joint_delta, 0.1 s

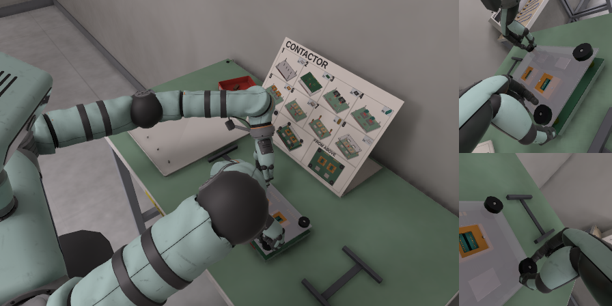R joints 131 37 -128 104 121 -87 173, 511 -155 918, 0 1 -100, 40 -92 -1, 12, tips 12 23 104, 13 56 105, 5 38 53. L joints 92 23 -62 37 143 -96 -47, 617 20 917, -1 -1 -100, 23 97 -1, 27, tips 13 -12 104, 13 -67 105, 5 -37 62. Torso joints 201. Base. Camera 211 -488 1647, 36 61 -70, 86 -51 0

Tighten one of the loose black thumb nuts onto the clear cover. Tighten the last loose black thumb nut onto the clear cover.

R500499500498504499501488t509518494i502486496m500500499 L499503500507499502503499t501500500i500500500m500500500 B500500500
